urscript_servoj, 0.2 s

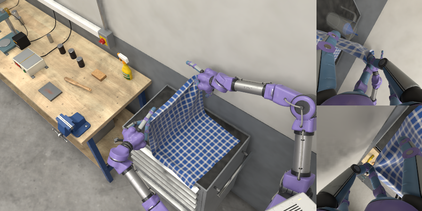R joints -20 141 90 -87 33 124, 739 -592 330, 70 -30 -65, 29 95 -13, 0, tips 0 -8 181, 115 0 177, -1 9 183, -115 0 177. L joints 72 -16 41 -145 91 -16, 798 -189 336, 15 -96 -25, 95 7 30, 0, tips 0 9 181, 115 0 177, -8 -2 180, -116 0 177. Camera 166 390 1640, 40 -43 -81, -80 -60 -7
servoj([-0.3503, 2.4630, 1.5786, -1.5256, 0.5773, 2.1649]) # right
rq_move(255) # right
set_thumb([0.000, -0.008, 0.181]) # right
set_index([0.115, 0.000, 0.177]) # right
set_middle([-0.001, 0.009, 0.183]) # right
set_ring([-0.115, 0.000, 0.177]) # right
servoj([1.2508, -0.2798, 0.7173, -2.5340, 1.5934, -0.2820]) # left
rq_move(255) # left
set_thumb([0.000, 0.009, 0.181]) # left
set_index([0.115, 0.000, 0.177]) # left
set_middle([-0.008, -0.002, 0.180]) # left
set_ring([-0.116, 0.000, 0.177]) # left

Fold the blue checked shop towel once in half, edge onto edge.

servoj([-0.3525, 2.4606, 1.5794, -1.5332, 0.5685, 2.1729]) # right
set_thumb([0.000, 0.010, 0.170]) # right
set_index([0.116, 0.000, 0.177]) # right
set_middle([0.000, -0.018, 0.168]) # right
set_ring([-0.116, 0.000, 0.177]) # right
servoj([1.2448, -0.2817, 0.7281, -2.5419, 1.5851, -0.2708]) # left
set_thumb([0.000, -0.009, 0.170]) # left
set_middle([0.000, 0.018, 0.168]) # left
